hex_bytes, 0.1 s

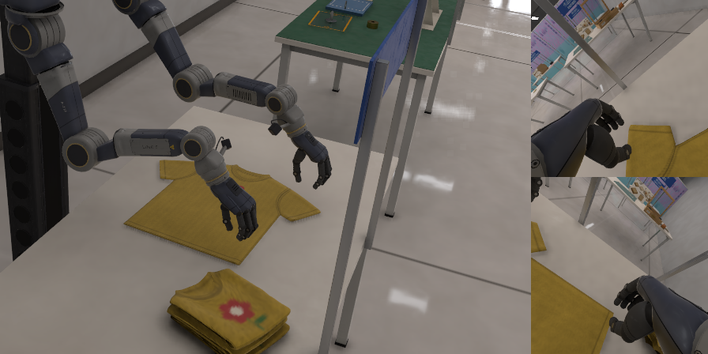R 35 967 1410, -1 100 0, 92 1 -39, 23, tips 15 29 123, 21 65 125, 4 68 124, -12 69 122, -28 71 109. L 221 958 1659, -1 100 0, -92 -1 39, 36, tips 15 -21 124, 21 -72 125, 4 -72 125, -12 -73 122, -27 -75 109. Base. Camera 1051, 5 50 86, 99 -11 0

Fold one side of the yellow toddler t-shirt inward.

7FE80C87B800800800B5E8008008008008008008008008008008008008008008008087DC88B8008008009F1800800800800800800800800800800800800800800800800800800
